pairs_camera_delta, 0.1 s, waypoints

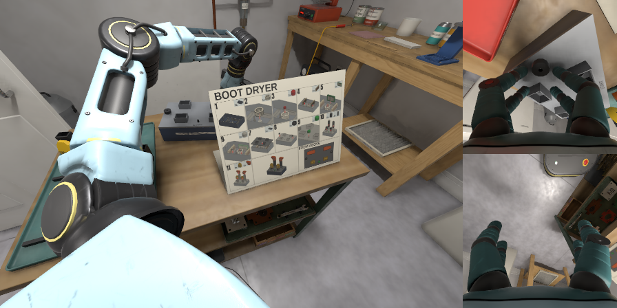R 414 198 207, 0 67 75, -74 -50 45, 112, tips 19 -66 131, 19 66 131, -19 66 131, -19 -66 131. L -15 -197 665, -21 54 81, -57 61 -55, 36, tips 19 27 131, 19 -26 131, -19 -26 131, -19 25 131. Base. Head 42 48. Camera 471, 0 -67 -75

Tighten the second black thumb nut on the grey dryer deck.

R: position x=+1 y=+0 z=+0 rotation rx=+0.1 ry=+0.0 rz=+0.0 | L: position x=+0 y=-2 z=-4 rotation rx=+0.0 ry=-2.6 rz=-2.9 thumb thumb_x=+0 thumb_y=+0 thumb_z=+0 index index_x=+0 index_y=+0 index_z=+0 middle middle_x=+0 middle_y=+0 middle_z=+0 ring ring_x=+0 ring_y=+0 ring_z=+0 | base forward=+1 left=+0 turn_left=+0.0 | head pan=-0.5 tilt=+0.0
